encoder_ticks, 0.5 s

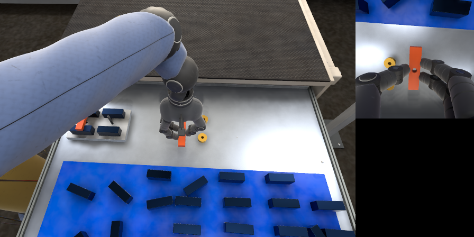R joints 115 -1 -114 82 -70 27 -15, 787 190 83, 1 0 -100, -99 -15 -1, 16, tips 0 -20 175, 15 18 178, -15 18 178. Torso joints 625. Base. Camera 848 -98 670, -12 49 -86, 98 20 -3
3351,2032,756,2980,1257,2352,1874,16,0,-20,175,15,18,178,-15,18,178,625,0,0,2048

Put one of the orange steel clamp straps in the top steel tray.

3310,2030,743,2983,1277,2312,1883,1,0,0,166,15,0,171,-15,1,171,625,0,0,2048
